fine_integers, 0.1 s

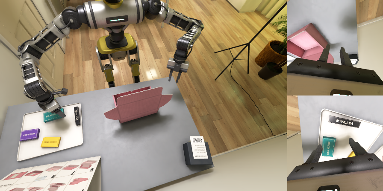R 399 -428 95, 4 -3 -100, 91 42 3, 86. L 435 243 183, 35 -17 -92, 60 80 8, 33. Base. Camera 799 -104 801, -44 20 -87, 31 95 6
39907,-42779,9499,16696,26029,26,8617,43523,24306,18294,8945,25967,-615,3317,0,0,0

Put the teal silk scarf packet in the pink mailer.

39134,-45649,8699,18790,24772,38,8617,43535,24300,18260,8943,25971,-614,3317,8,-11,-2
